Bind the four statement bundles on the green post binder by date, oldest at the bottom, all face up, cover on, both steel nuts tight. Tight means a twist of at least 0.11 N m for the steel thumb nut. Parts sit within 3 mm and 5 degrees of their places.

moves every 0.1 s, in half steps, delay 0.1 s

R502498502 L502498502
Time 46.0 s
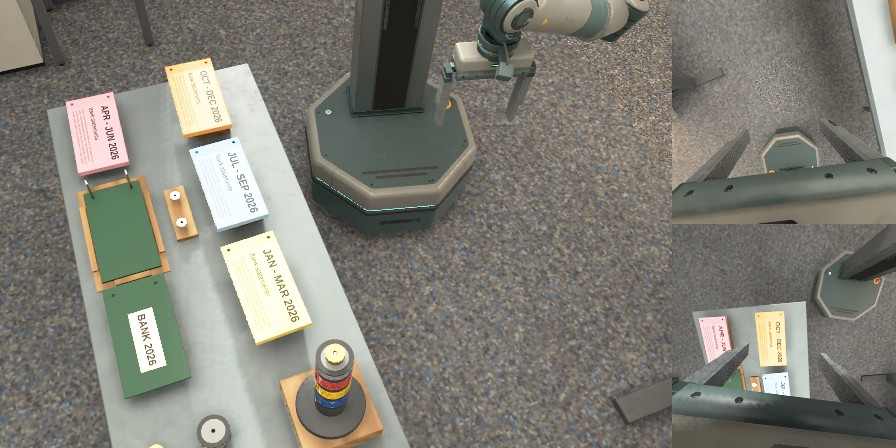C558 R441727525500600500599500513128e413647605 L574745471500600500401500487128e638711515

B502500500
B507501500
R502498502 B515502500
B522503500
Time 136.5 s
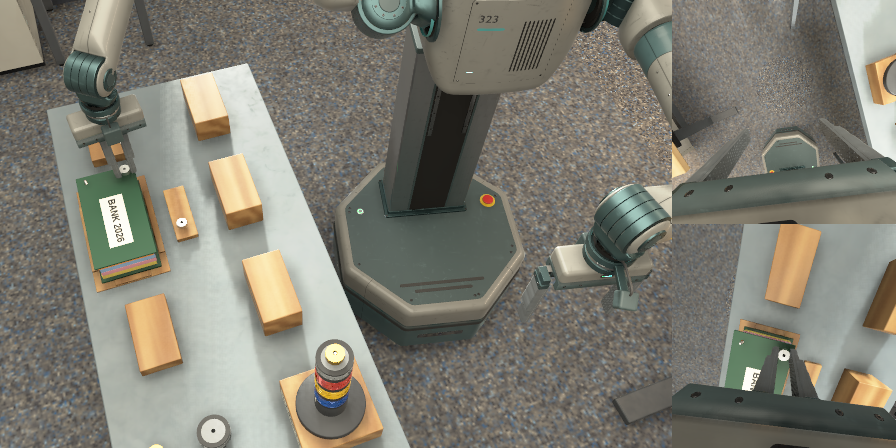C558 R402781461500600500593500537019e431670529 L600745370500600500401500487128e664712414

R500500502500642500500
R500500502500642500500
R500500502500642500500
R500498502498640500500
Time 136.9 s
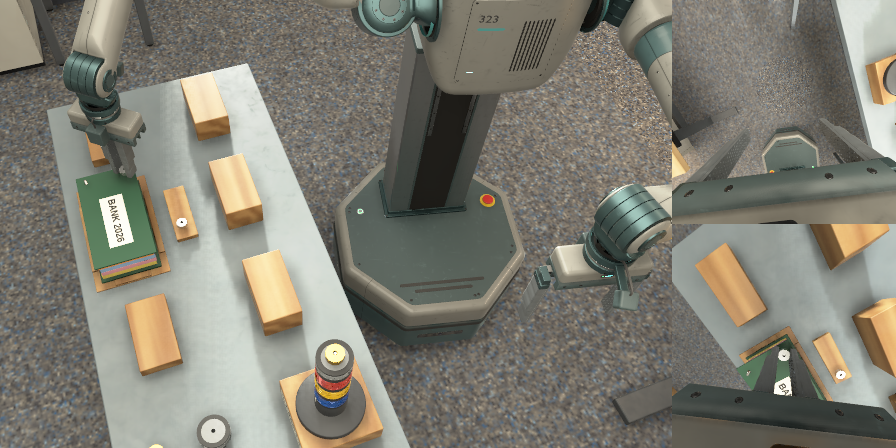C558 R402781461500600500591500460019e432665524 L600745370500600500401500487128e664712414

R500498502498640500500
R500498502500640500500
R501498504500642500500
R501498504500642500500
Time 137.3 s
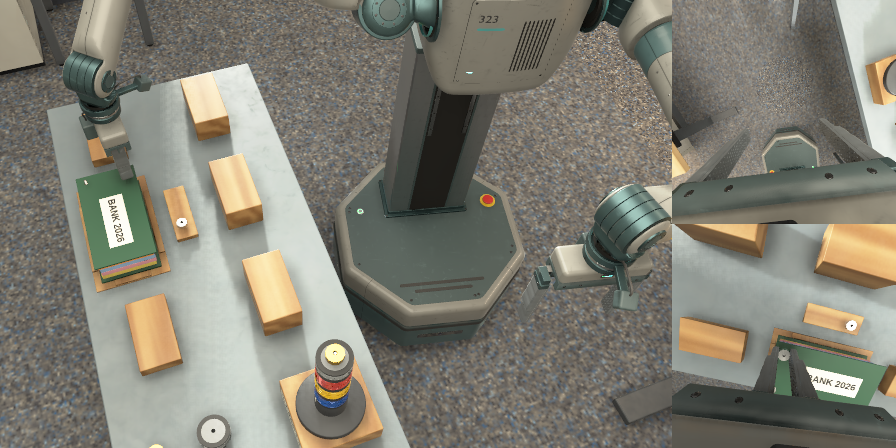C558 R402781461500600500536500407019e433659519 L600745370500600500401500487128e664712414

R500498502500642500500
R500498502500642500500
R501498504500640500500
R501498504500640500500
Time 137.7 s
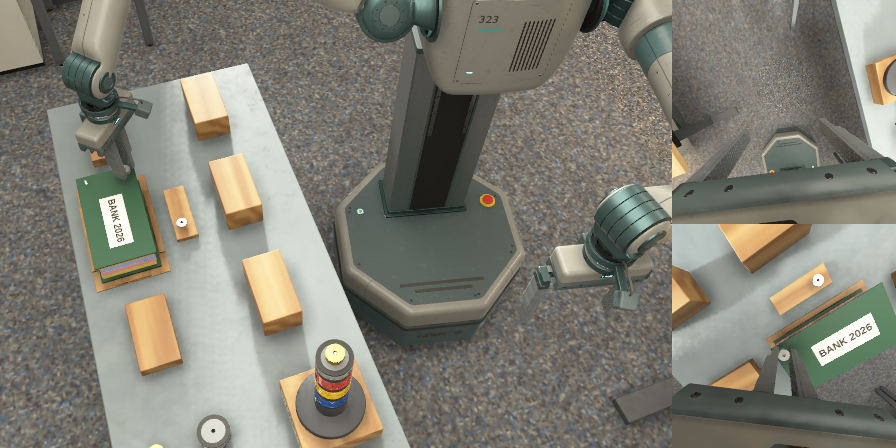C558 R402781461500600500458500409019e435653512 L600745370500600500401500487128e665712414

R501498504500640500500
R501498504500642500500
R501498504500642500500
R501496504500642500500
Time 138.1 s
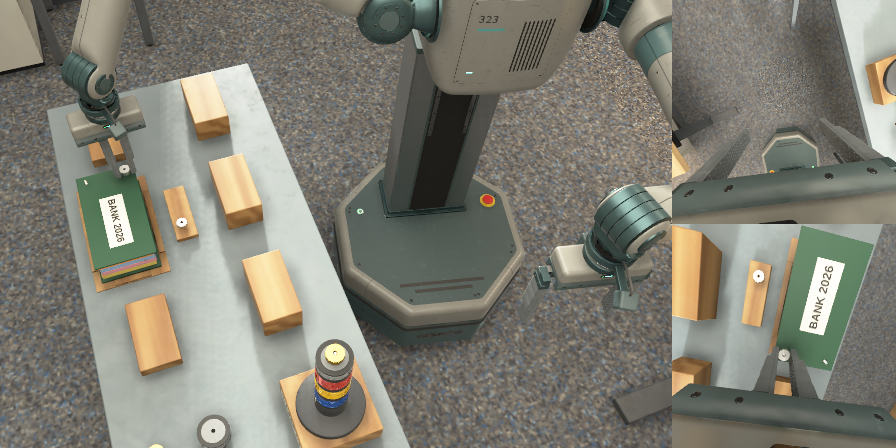C558 R402781461500600499406500467019e438648503 L600745370500600500401500487128e665712414

R502496502500634500500
R500496502500596502500
hold
hold
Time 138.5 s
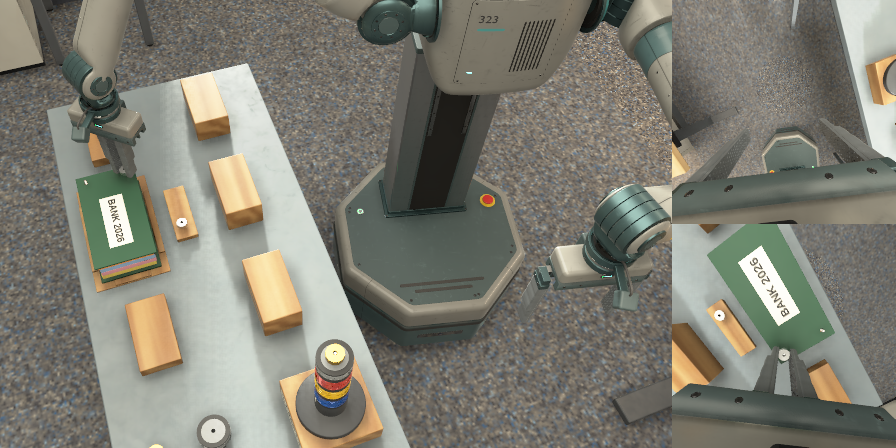C558 R402781461500600499408501539019e441645493 L600745370500600500401500487128e665712414

R500496502502506500500
hold
hold
hold
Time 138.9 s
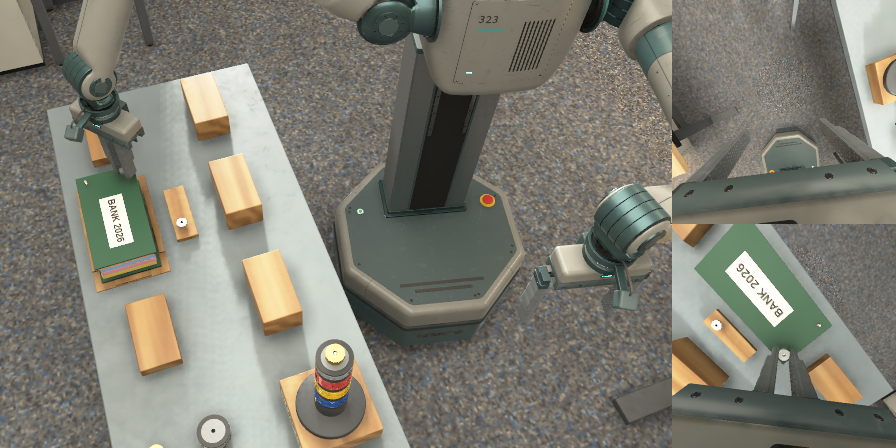C558 R402781461500600500412500547019e442645492 L600745370500600500401500487128e665712414

R502496502500530502490
R500498502500554502500
R500498502500552502500e507496465
hold
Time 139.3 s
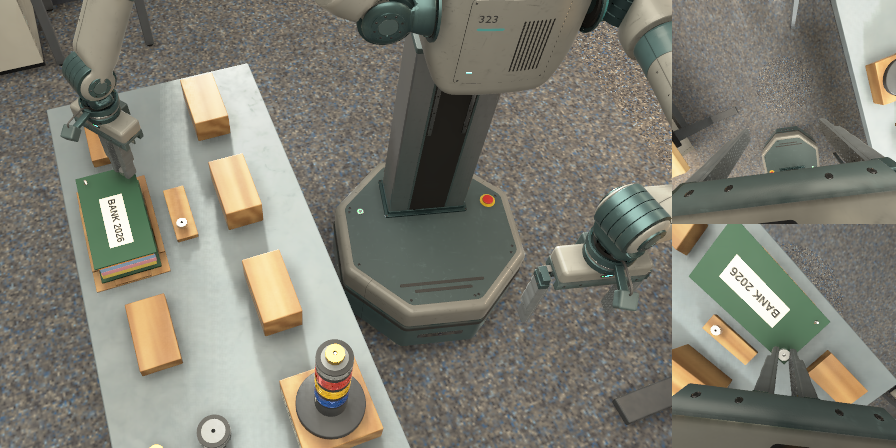C558 R402781461500600500418500557019e442644490 L600745370500600500401500487128e665712414

hold
R500498502500504500500
hold
hold
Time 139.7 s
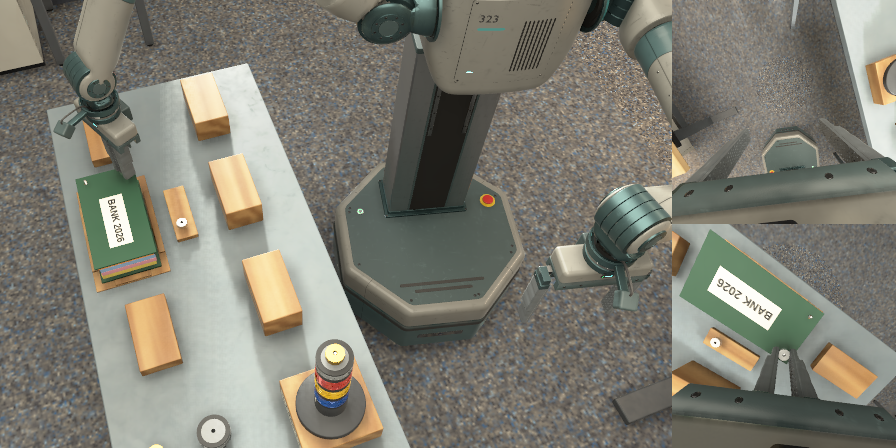C558 R402781461500600500427500568019e443644488 L600745370500600500401500487128e665711414

hold
hold
R500498502500500500514
R500498502500500500512
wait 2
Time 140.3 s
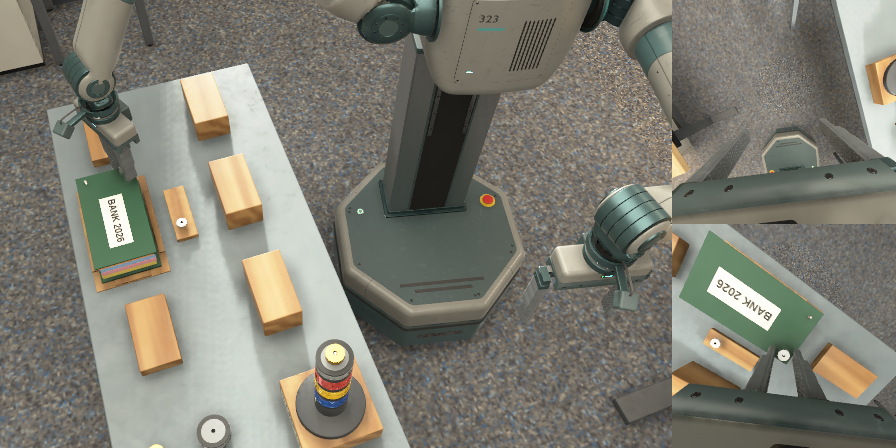C558 R402781461500600500427500568030e443644488 L600745370500600500401500487128e665711414

hold
R502496502
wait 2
R502496502498484500500
R503494504498464500500
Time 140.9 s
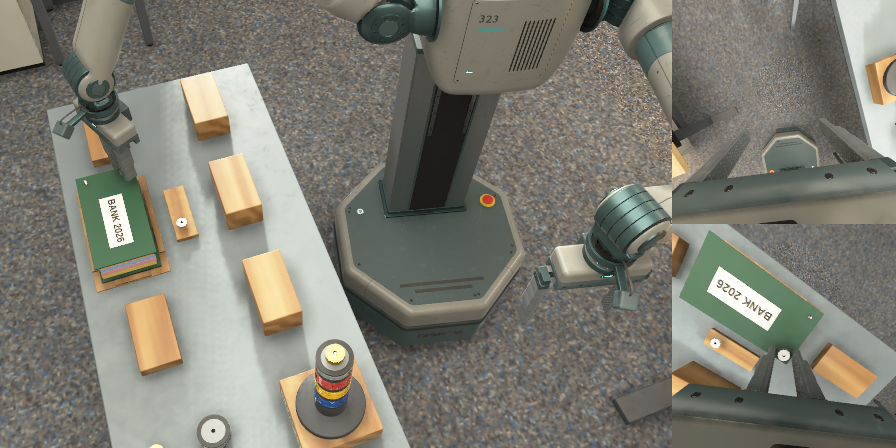C558 R402781461500600500427500568031e443644487 L600745370500600500401500487128e665711414

R503496504500428500500
R503496504500396502500
R502498502500374502500e480518549
R500498502500364502500
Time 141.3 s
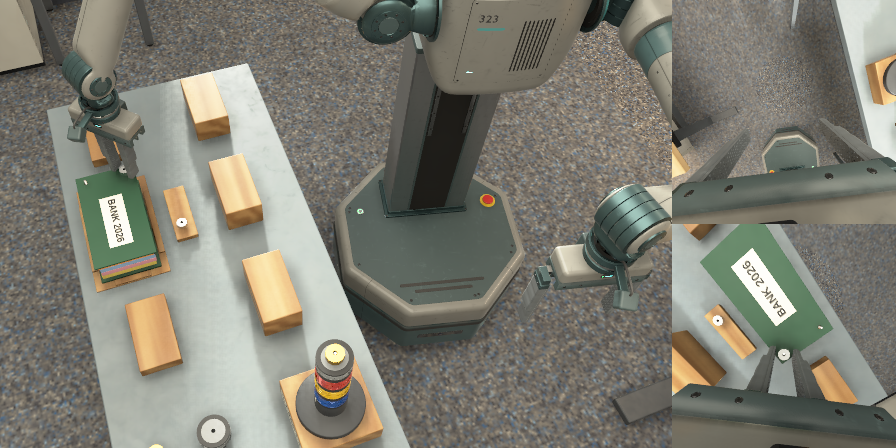C558 R402781461500600500405500532031e441644493 L600745370500600500401500487128e665712414

R500498502500360500500
R500498502500360500500
R500498502500360500500
R502498502500360500500
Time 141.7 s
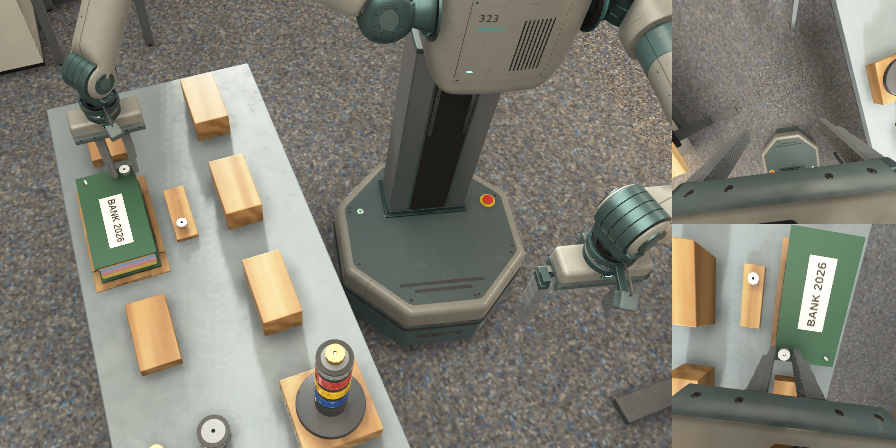C558 R402781461500600500410500455031e438648503 L600745370500600500401500487128e665711414

R502498502500358502500e483538551
R502498502500358502500
R500498502500358502500
R500498502500360500500
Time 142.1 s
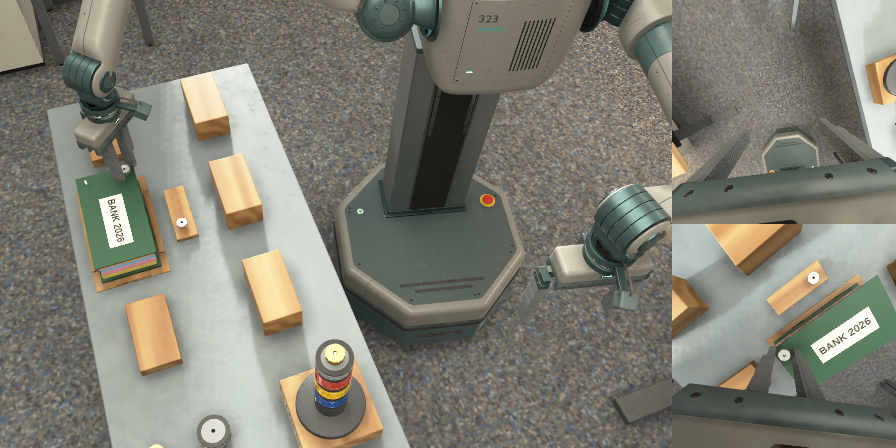C558 R402781461500600499470499405031e435654513 L600745370500600500401500487128e665712414

R500498502500360500500
R500498502500360500500
R500498502500358502500
R500498502500358502500
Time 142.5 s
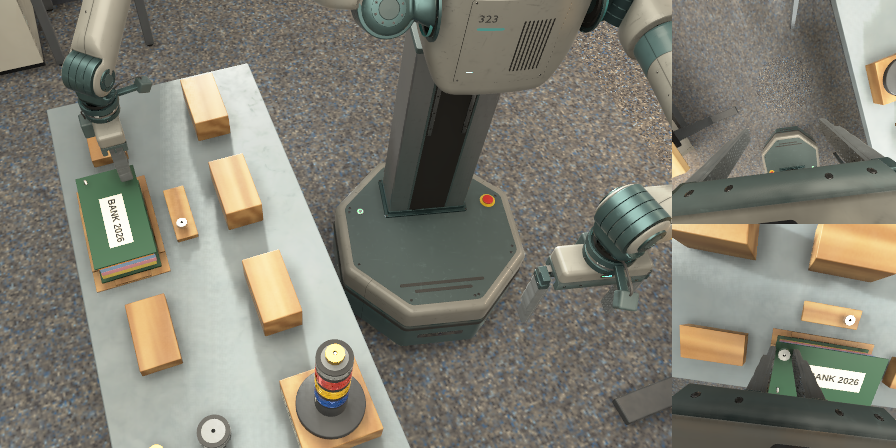C558 R402781461500600499547499412031e433661521 L600745370500600500401500487128e665712414

R502498502500358502500
R502498502500358502500
R502498502500358502500
R502498502502358502500
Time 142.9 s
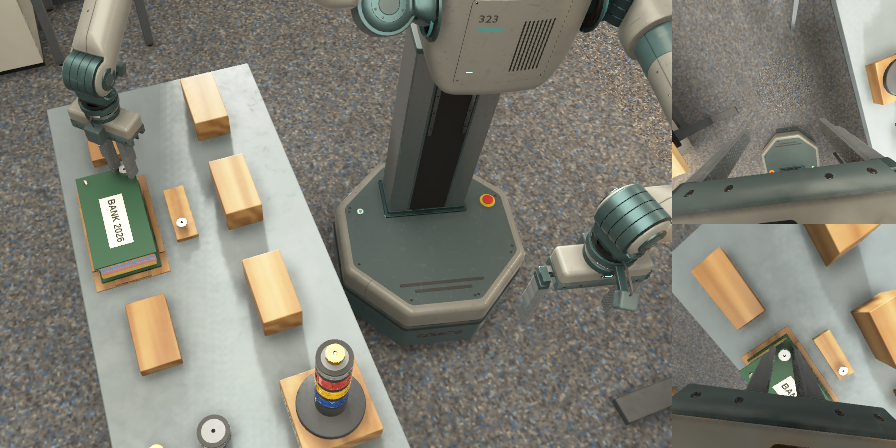C558 R402781461500600499596500472031e431666527 L600745370500600500401500487128e665712414

R502498502500358502500
R502498502500358500500
R503496504500360500500
R502496502500360502500
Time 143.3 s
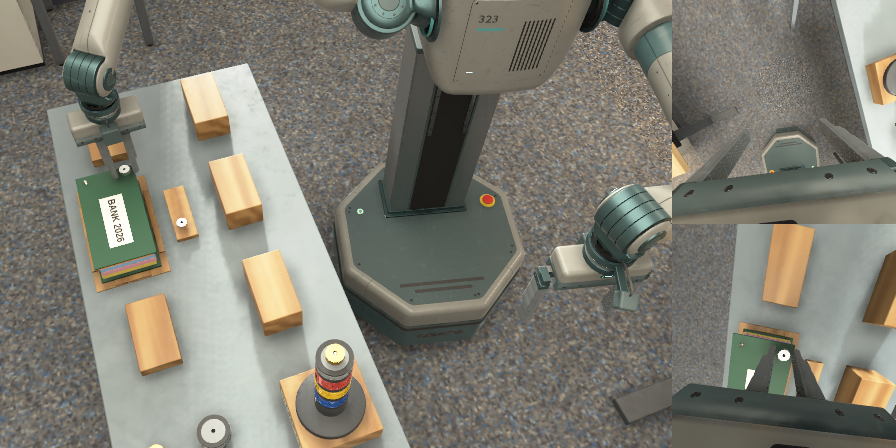C558 R402781461500600499587500550031e430671530 L600745370500600500401500487128e665712414

R502496502500360502500
R502498502500358502500
R500498502500358500500
R500498502500358500500
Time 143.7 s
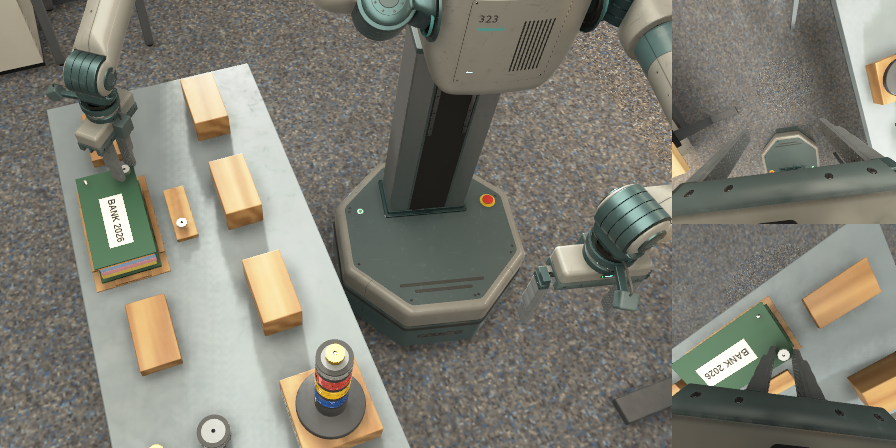C558 R402781461500600500525500597031e430675533 L600745370500600500401500487128e665712414

R500498502500358500500
R500498502500366502500
R502496502500402502500
hold
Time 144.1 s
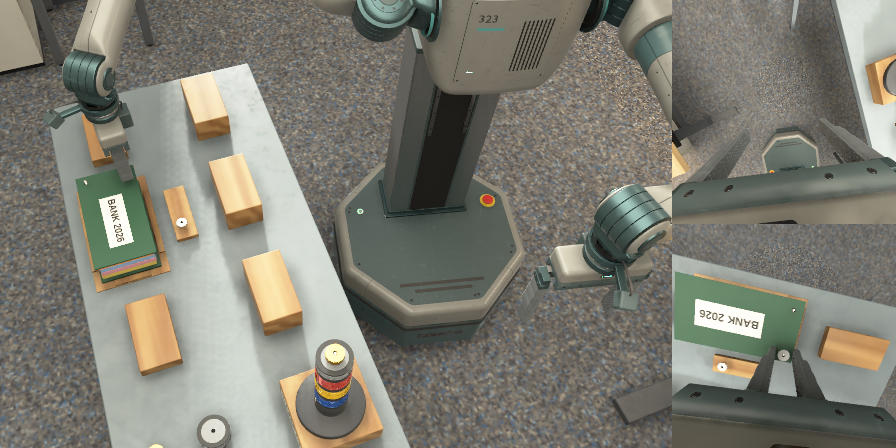C558 R402781461500600500450500587031e429679534 L600745370500600500401500487128e665712414

R502496502500478500500
R500498502500494500469
R500498502
hold
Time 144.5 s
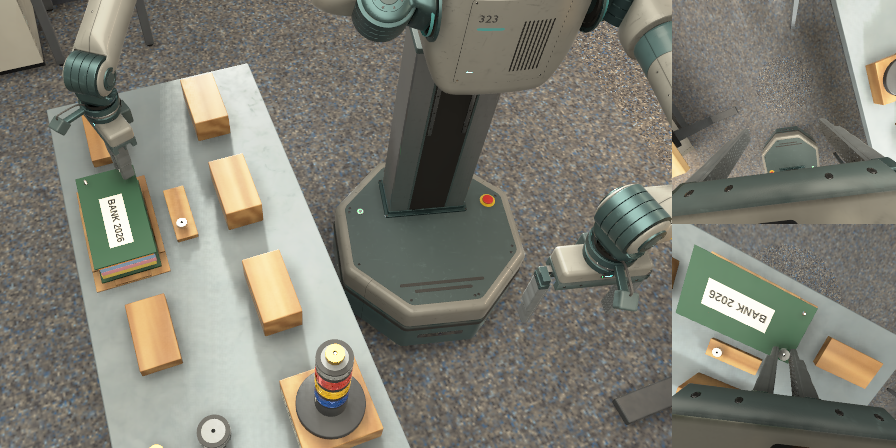C558 R402781461500600500437500578019e429679535 L600745370500600500401500487128e665712414

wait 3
R500500502500516500500
R500500502500536500500
R501500504500570500500
R501500504500602500500
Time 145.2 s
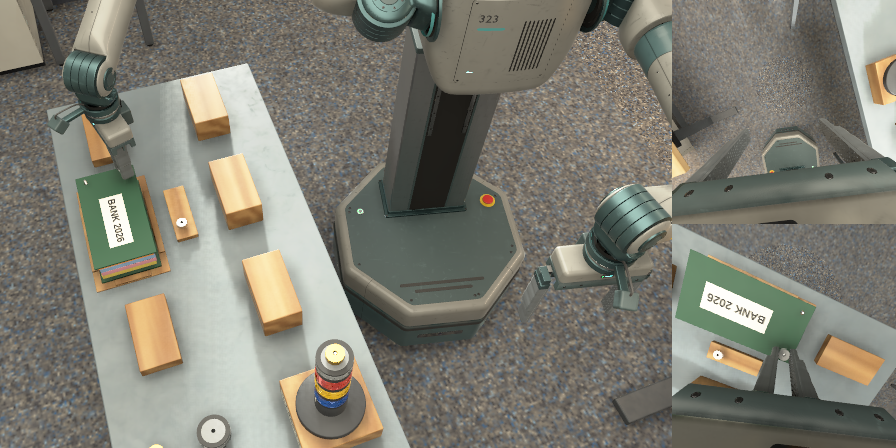C558 R402781461500600500443500582019e429679534 L600745370500600500401500487128e665712414

R501500504500624500500
R503500504500634500500e500486488
R502500502500638500500
R502500502500640500500
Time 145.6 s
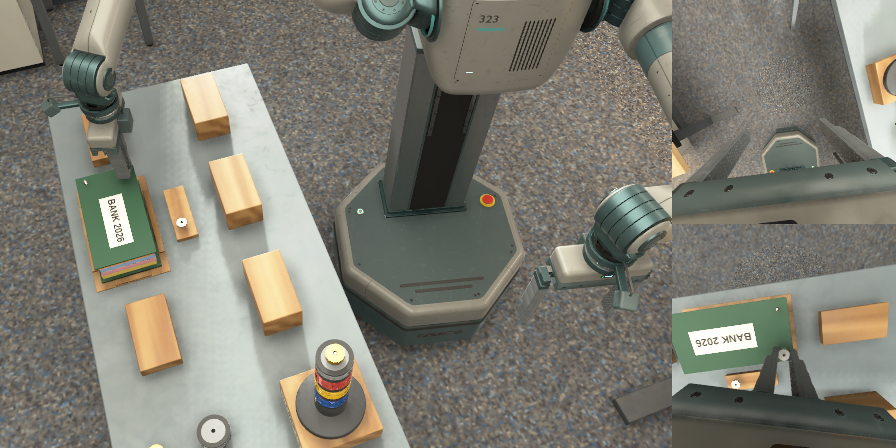C558 R402781461500600500501500600019e429676533 L600745370500600500401500487128e665712414

R502500502500640500500
R502500502500640500500
R502500502500640500500
R502500502500640500500
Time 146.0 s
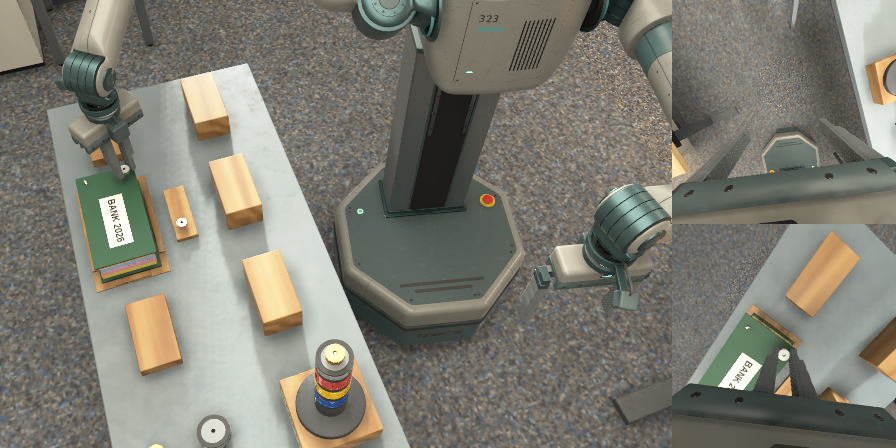C558 R402781461500600500572500570019e430673531 L600745370500600500401500487128e665712414

R502500502500640500500
R502500502500640500500
R502500502500640500500
R502500502500638500500
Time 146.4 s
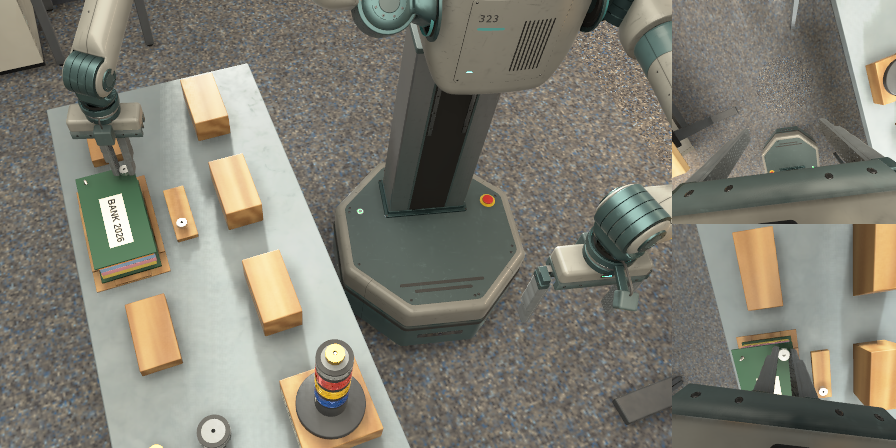C558 R402781461500600500600500498019e431668527 L600745370500600500401500487128e665712414

R501500504500638500500
R501500504498638500500
R501500504500640500500
R500500502500640500500
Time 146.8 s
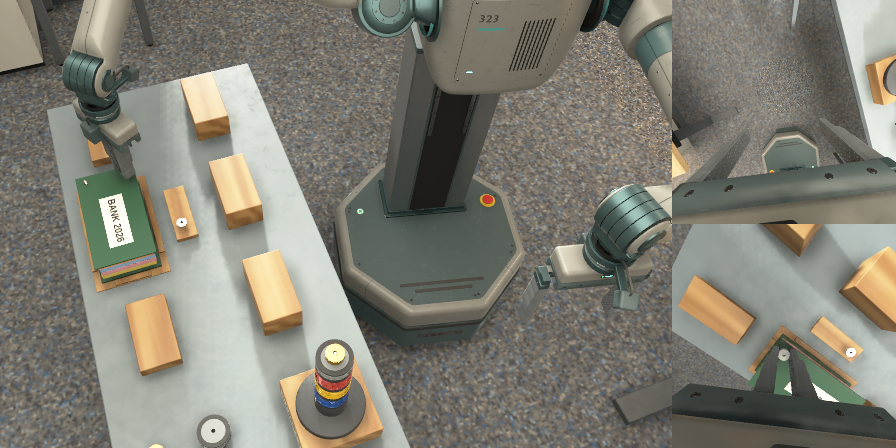C558 R402781461500600500570500429019e432663523 L600745370500600500401500487128e665712414

R500500502500640500500
R502500502500638500500
R502500502500638500500
R502500502500638500500
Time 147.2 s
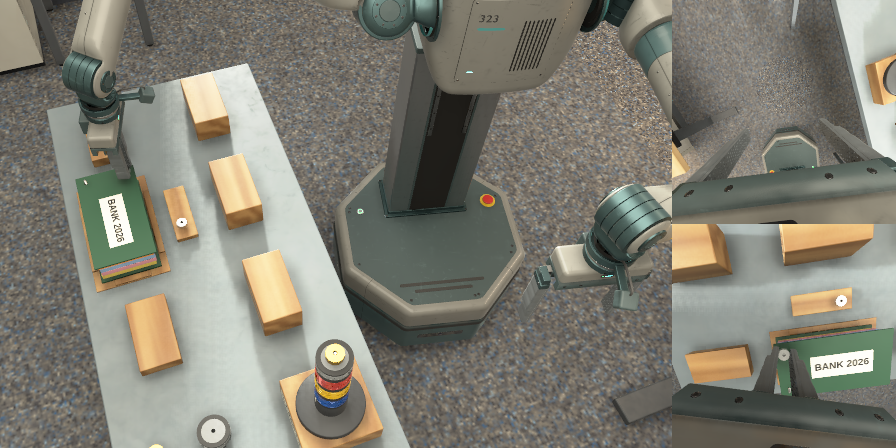C558 R402781461500600500499500400019e434657517 L600745370500600500401500487128e665712414

R502498502500640500500
R503498504500640500500
R503498504500638500500
R503498504500638500500
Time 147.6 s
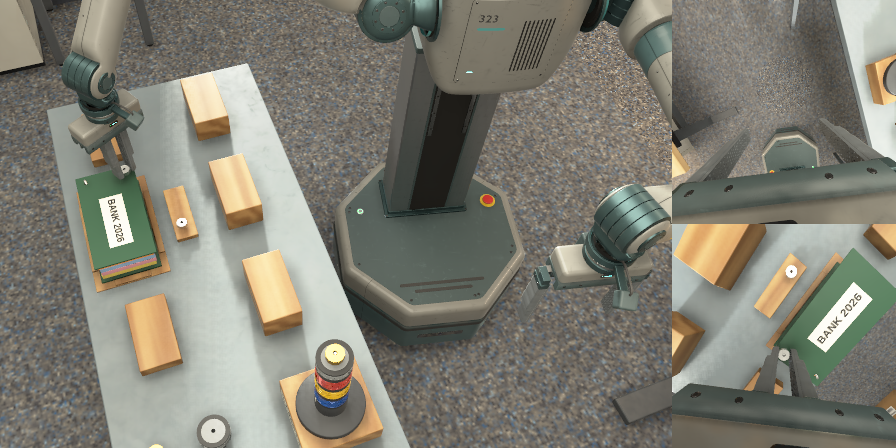C558 R402781461500600500428500430019e436652509 L600745370500600500401500487128e665712414

R503498504500638500500
R503498504500638500500
R501498504500638500500e520478425
R501498504500632500500
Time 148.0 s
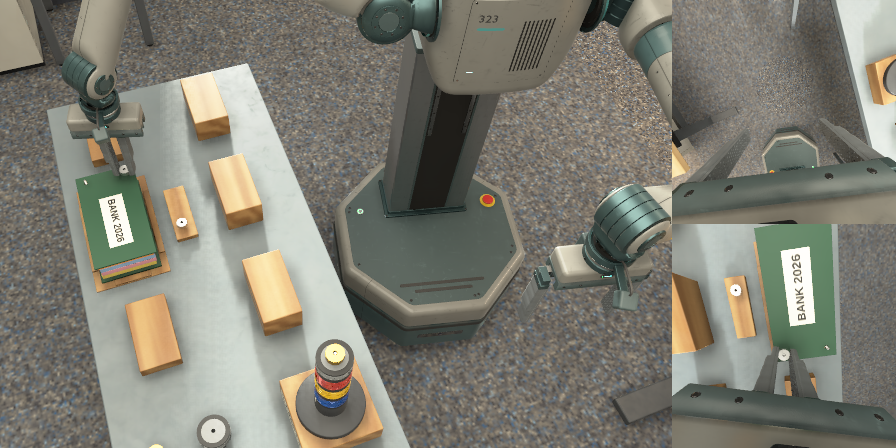C558 R402781461500600499400500501019e439647500 L600745370500600500401500487128e665712414

R501498504500596500500
hold
hold
hold
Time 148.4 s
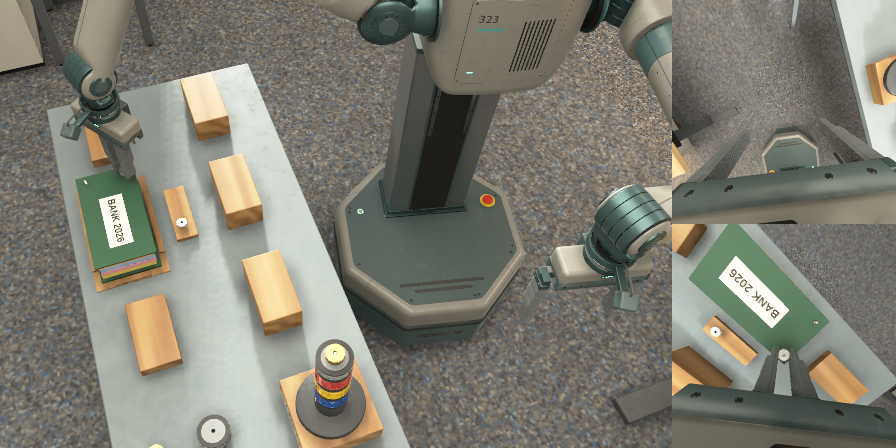C558 R402781461500600499417500556019e442644491 L600745370500600500401500487128e665712414

hold
hold
R501498504500500500514
R501498504500500500512
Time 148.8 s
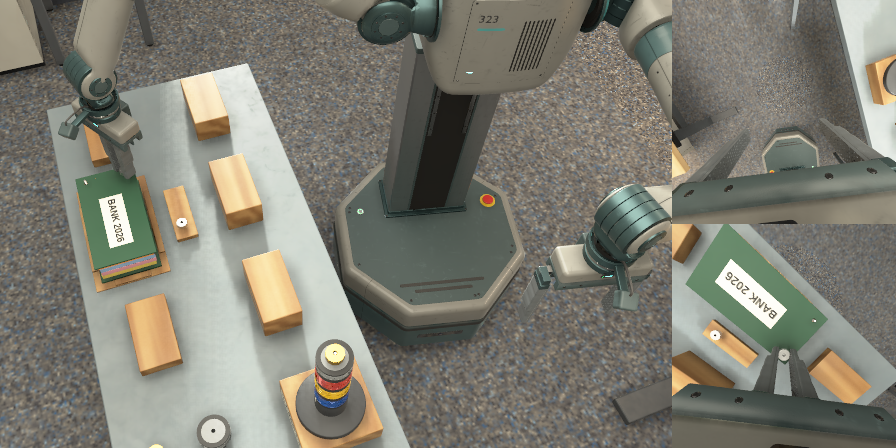C558 R402781461500600499419500559019e442644491 L600745370500600500401500487128e665712414

hold
hold
R502498500500492500500
R502498500500476500500
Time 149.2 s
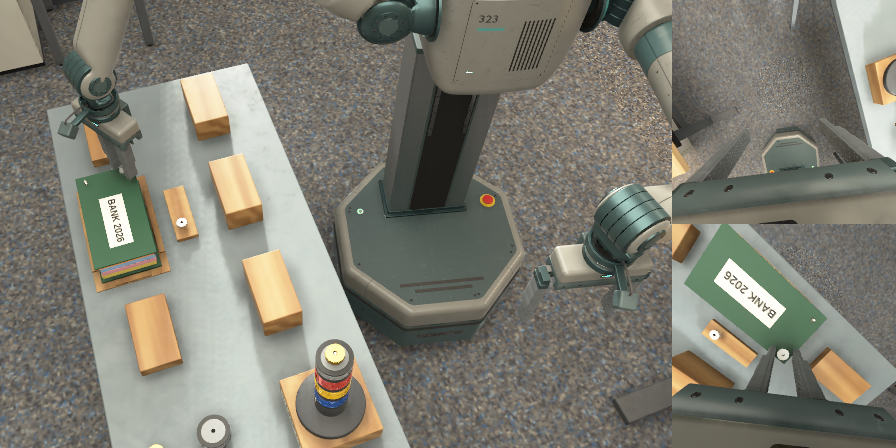C558 R401781461500600499419500559031e442644491 L600745370500600500401500487128e665712414

R502498502500448500500
R502498502500412500500
R503496504500384500500
R500496502500368502500
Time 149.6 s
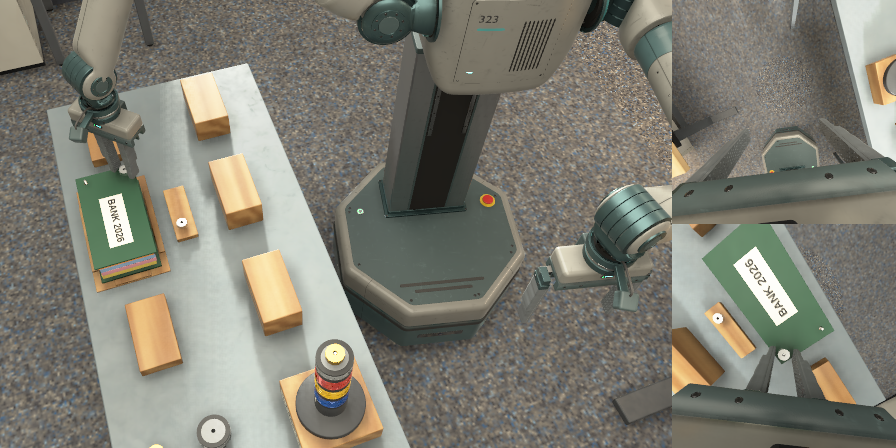C558 R402782461500600500404500530031e441645494 L600745370500600500401500487128e665712414

R500496502500362502500
R502498502500360502500
R502498502500360500500e479536553
R500498502500360500500
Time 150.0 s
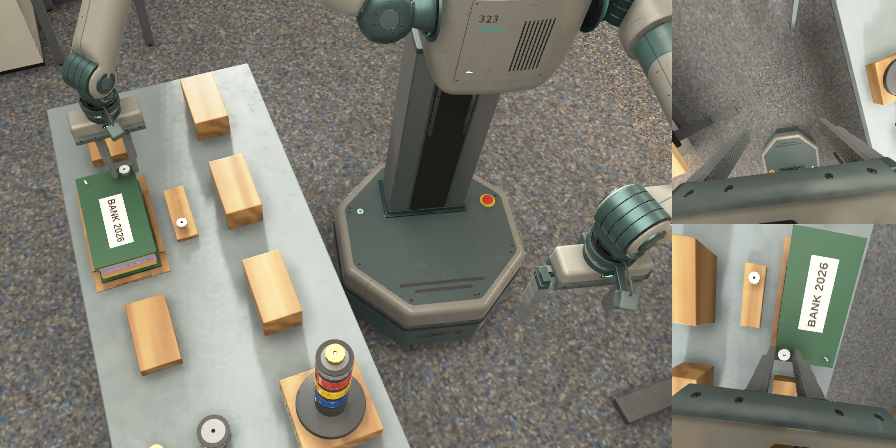C558 R402781461500600499411500454031e437649505 L600745370500600500401500487128e665712414

R500498502500360502500
R500498502500360502500
R502498502500360502500
R502498502500360500500
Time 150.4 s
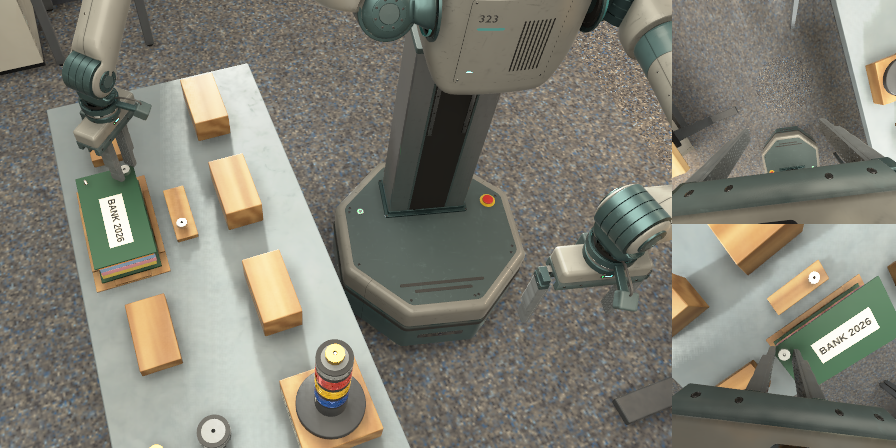C558 R402781461500600499471499404031e435655514 L600745370500600500401500487128e665712414

R502498502502360500500
R500498502502360502500
R500498502500360502500
R502498502500360502500
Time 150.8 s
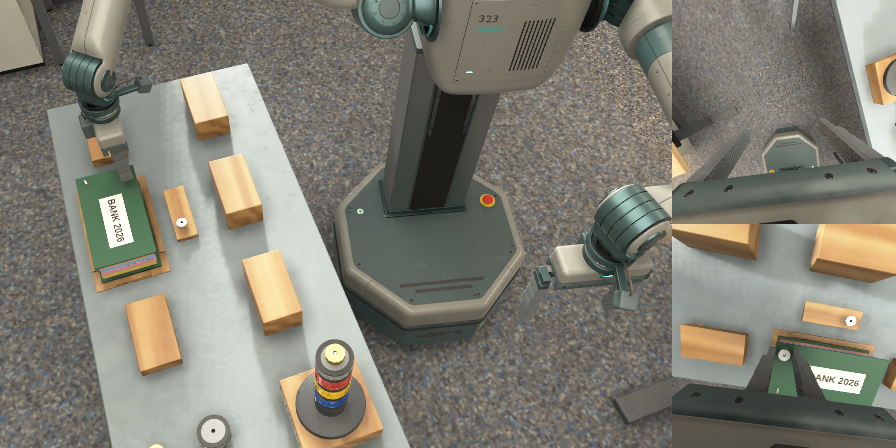C558 R402781461500600500547500412031e432661522 L600745370500600500401500487128e665712414

R502498502500358500500
R503496504500358500500
R502496502500360500500
R502496502500360502500
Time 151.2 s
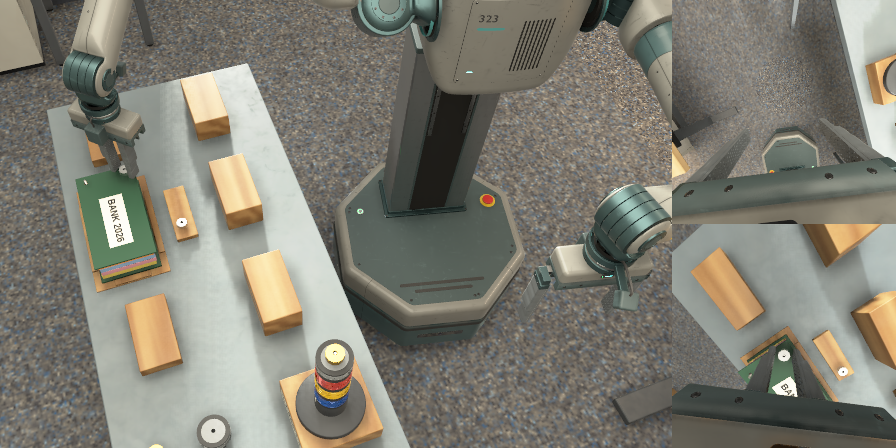C558 R402781461500600500596500473031e431667527 L600745370500600500401500487128e665712414

R502498502500360502500
R502498502500358502500
R500498502500358500500
R500498502500360500500
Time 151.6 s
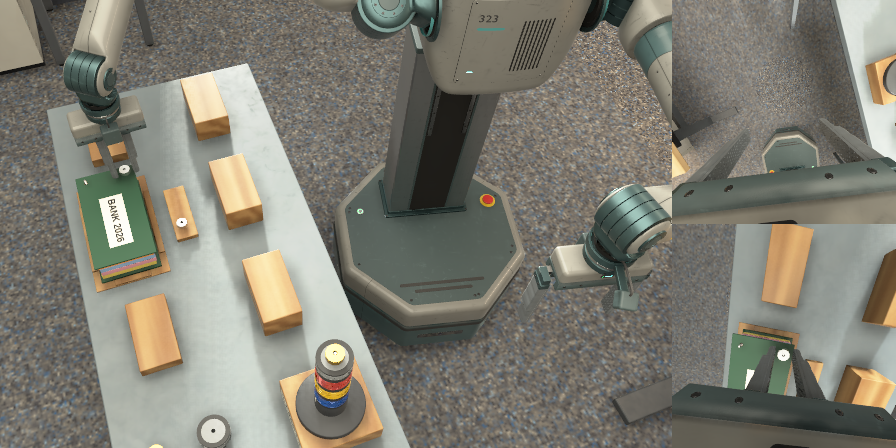C558 R402781461500600500587500549031e430672530 L600745370500600500401500487128e665712414

R500496502500360500500
R502496502500360502500
R502498502500358502500
R502498502500358502500
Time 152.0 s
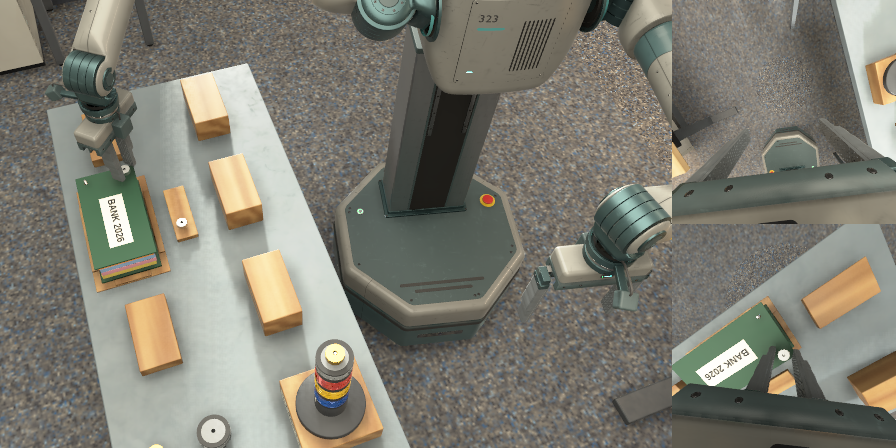C558 R402781461500600500526500597031e430676533 L600745370500600500401500487128e665712414

R502498502500358500500
R502498502500360500500
R502498502500384500500
R500498502500426500500
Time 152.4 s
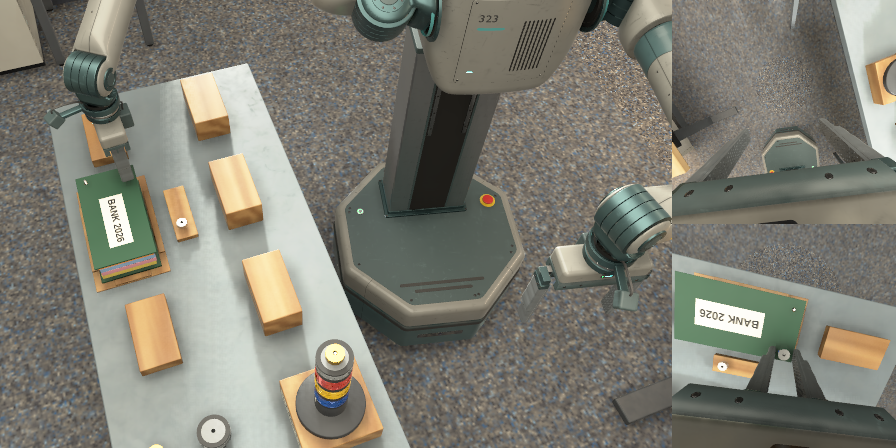C558 R402781461500600500449500586031e429679534 L600745370500600500401500487128e665712414

hold
hold
R502498502500496500469
hold
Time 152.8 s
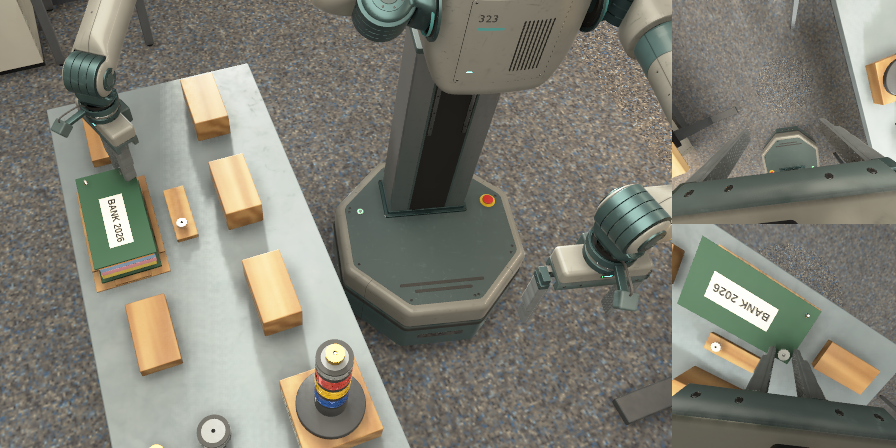C558 R402781461500600500431500572029e429680535 L600745370500600500401500487128e665712414

hold
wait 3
R502498502500516500500
R502498502500536500500
R502498502500572500500e499498494
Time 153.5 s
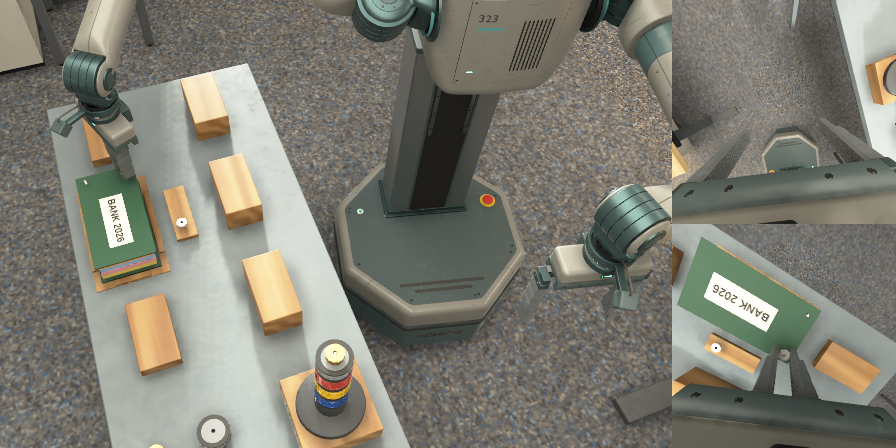C558 R402781461500600500434500575020e429680535 L600745370500600500401500487128e665712414

R502498502500604500500
R502498502500626500500
R502498502500636500500
R502498502500638500500
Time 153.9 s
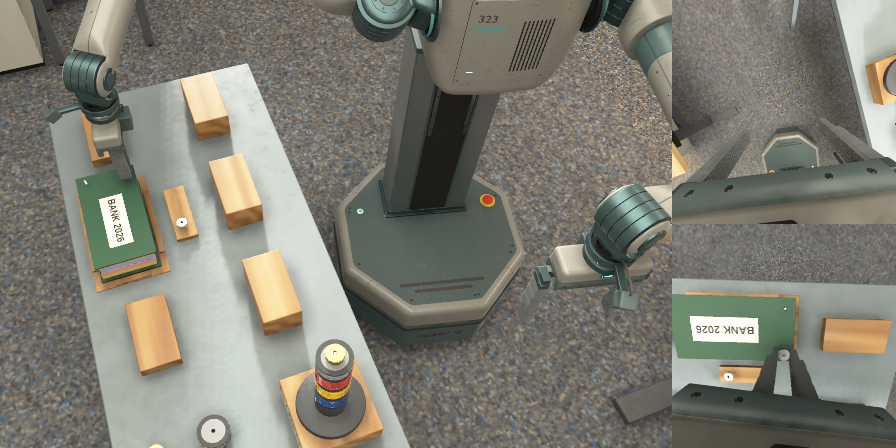C558 R402781461500600500485500599020e429678534 L600745370500600500401500487128e665712414

R502498502500640500500
R502498502500640500500
R502498502500642500500e500482484
R500498502500642500500
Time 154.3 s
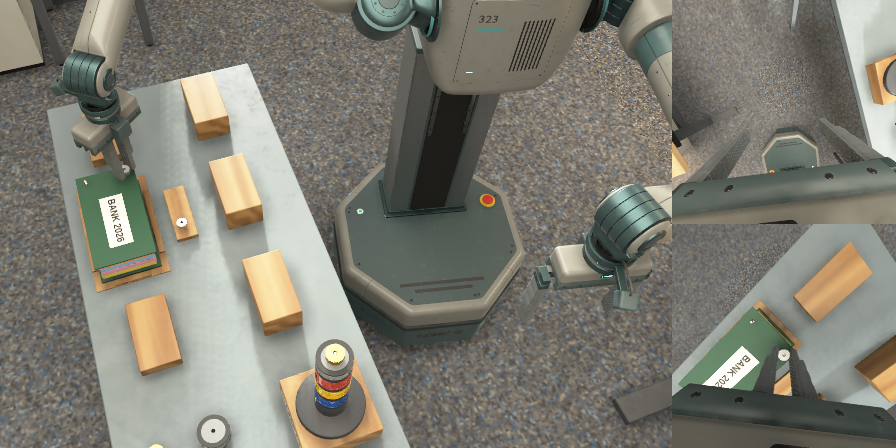C558 R402781461500600500559500581020e430674532 L600745370500600500401500487128e665712414

R500500502500642500500
R502500502500640500500
R502498502500640500500
R503498504500640500500
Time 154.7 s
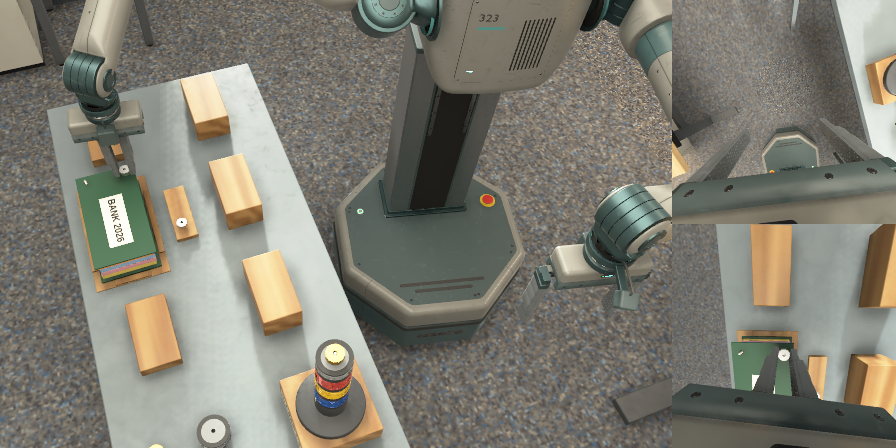C558 R402781461500600500599500514020e430671529 L600745370500600500401500487128e665711414

R503498504500642500500
R503498504500642500500
R503498504500642500500
R503498504500640500500
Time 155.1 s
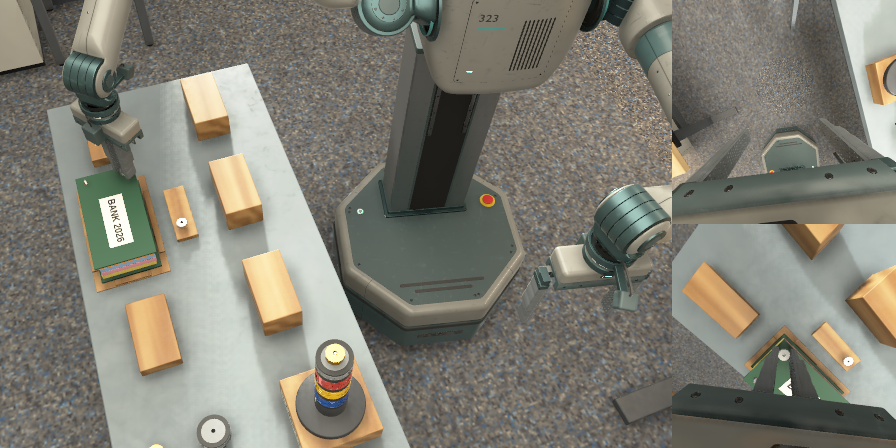C558 R402781461500600500579500439020e431666525 L600745370500600500401500487128e665711414

R502498502500640500500
R502498502498640500500
R502498502498642500500
R503498504500642500500
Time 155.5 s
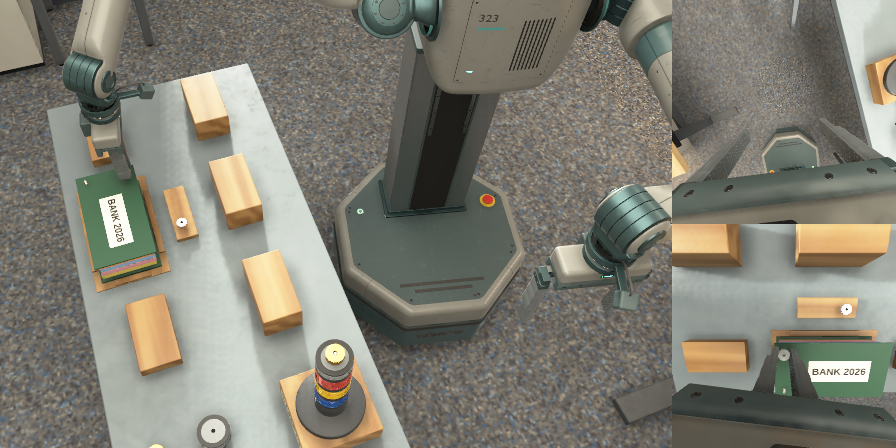C558 R402782461500600500512500401020e433660520 L600745370500600500401500487128e665711414

R503498504500642500500
R502498502500640500500
R502498502500640500500
R500498502498640500500
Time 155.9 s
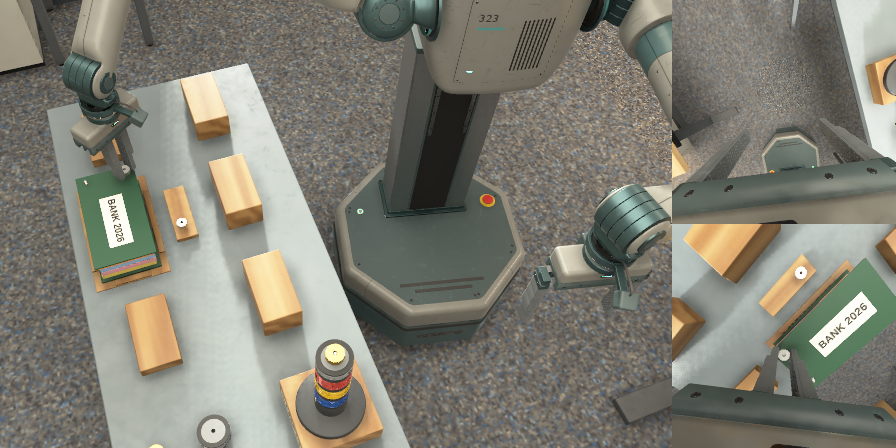C558 R402782461500600500437500422020e435654513 L600745370500600500401500487128e665711414

R500498502498640500500e518470435
R502498502500642500500
R502498502500642500500
R502498502500640500500
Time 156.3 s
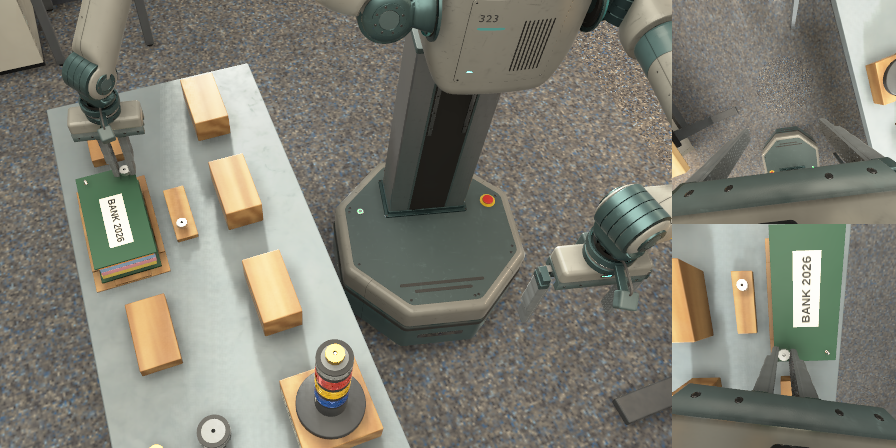C558 R402782461500600500400500491020e438649504 L600745370500600500401500487128e665712414

R502498502500632500500
R502498502500596500500
R500498502500554500500
hold
